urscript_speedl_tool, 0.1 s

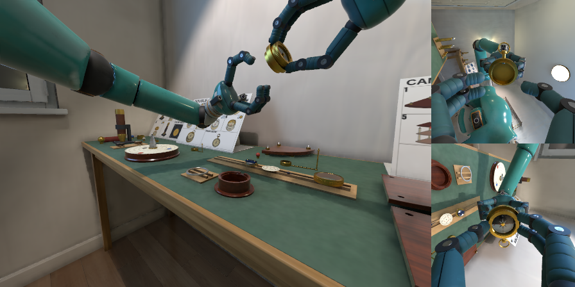R 129 -117 312, -58 39 71, -38 -91 19, 41, tips 0 -29 145, 12 29 147, -12 30 147. L 93 -92 359, 57 -40 -72, -38 -90 20, 51, tips 0 34 132, 12 -34 133, -12 -34 133. Base. Camera 156, 0 17 99, 100 0 0

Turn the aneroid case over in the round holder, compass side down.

speedl(in_tool([0.000, 0.000, 0.000, 0.00, 0.00, 0.00]), a=5) # right
rq_move(201) # right
set_thumb([0.000, 0.000, 0.000]) # right
set_index([0.000, 0.000, 0.000]) # right
set_middle([0.000, 0.000, 0.000]) # right
speedl(in_tool([0.000, -0.002, 0.034, -0.05, 0.01, -0.02]), a=5) # left
rq_move(152) # left
set_thumb([0.000, 0.000, 0.000]) # left
set_index([0.000, 0.000, 0.000]) # left
set_middle([0.000, 0.000, 0.000]) # left
set_base([0.000, 0.000, 0.00])
